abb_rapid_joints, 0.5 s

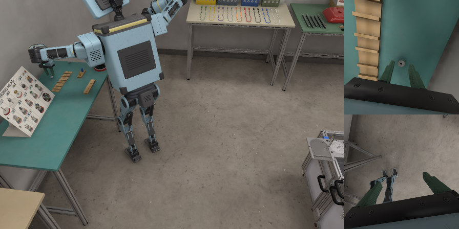R joints -12 117 19 135 98 -63 54, 330 -332 992, 0 1 -100, 0 -100 -1, 110. L joints 109 70 -114 86 -88 67 -28, 459 509 867, -1 0 -100, 69 73 0, 38. Torso joints 468. Base. Camera -1572 639 2107, 61 -38 -70, -55 -84 -2
T_ROB_R: MoveAbsJ [-11.9,117.3,18.8,134.9,98.2,-63.4,54.5], vmax, fine, tool0;
T_ROB_R: g_MoveTo 110.0;
T_ROB_L: MoveAbsJ [109.2,69.9,-114.4,85.9,-87.8,66.7,-27.9], vmax, fine, tool0;
T_ROB_L: g_MoveTo 37.7;
Set_torso [468.3];
Set_base [0.0,0.0,0.0];

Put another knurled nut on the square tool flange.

T_ROB_L: MoveAbsJ [105.5,67.9,-114.8,83.8,-88.4,63.0,-28.0], vmax, fine, tool0;
